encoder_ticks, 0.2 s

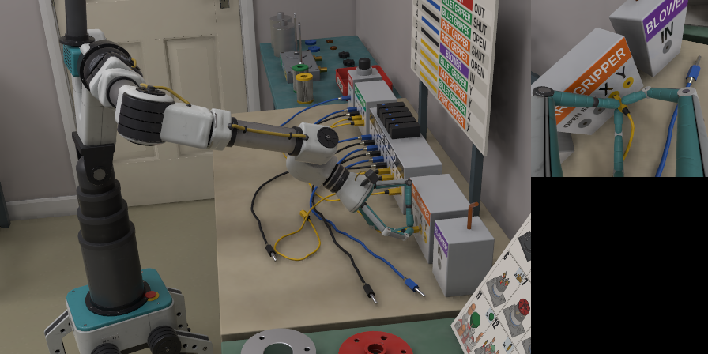R joints 51 102 -62 92 -132 30 33, 547 -773 39, 65 -49 -58, -70 -10 -71, 8, tips 0 -6 163, 10 5 168, -13 5 168. Torso joints 252. Base. Camera -253 -1905 877, 33 83 -45, 91 -40 -6
2625,3204,1342,3091,544,2391,2425,8,0,-6,163,10,5,168,-13,5,168,252,0,0,2048

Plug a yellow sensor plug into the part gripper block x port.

2623,3202,1345,3084,551,2389,2415,0,0,-3,163,-1,0,162,-1,0,162,252,0,0,2048
